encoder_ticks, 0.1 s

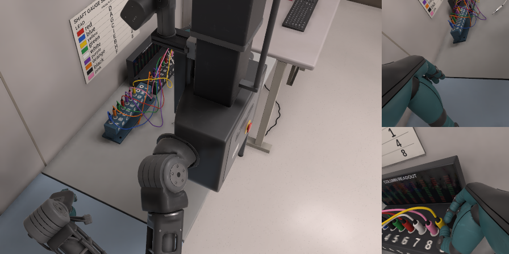R joints 24 71 -32 44 142 -78 -34, 458 -606 78, -7 79 -61, 100 3 -7, 1, tips 18 34 107, 19 56 108, 6 45 63, -10 43 56. L joints -34 42 65 140 101 -101 -33, 255 397 228, -1 0 -100, -64 77 0, 96, tips 15 12 123, 21 -106 124, 4 -106 125, -13 -107 122. Torso joints 382. Base. Camera -213 666 1148, 26 -60 -76, -90 -44 3
2323,2857,1687,2547,3669,1158,1664,1,18,34,107,19,56,108,6,45,63,-10,43,56,1656,2523,2792,3645,3196,901,1675,96,15,12,123,21,-106,124,4,-106,125,-13,-107,122,382,0,0,2048

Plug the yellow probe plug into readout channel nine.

2330,2851,1685,2535,3662,1152,1660,0,19,42,103,20,49,104,6,45,63,-10,44,55,1656,2522,2793,3645,3196,901,1675,96,15,12,123,21,-106,124,4,-106,125,-13,-107,122,382,0,0,2048
